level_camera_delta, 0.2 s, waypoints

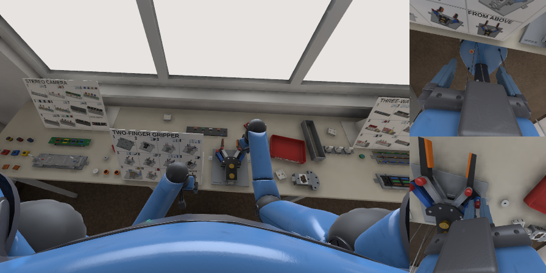R 217 808 394, 0 100 0, 93 0 36, 14. L -92 775 187, 0 100 0, 100 0 -7, 94. Base. Camera 886, 0 86 51, 100 0 0

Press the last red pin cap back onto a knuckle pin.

R500504501500500500495 B500500500
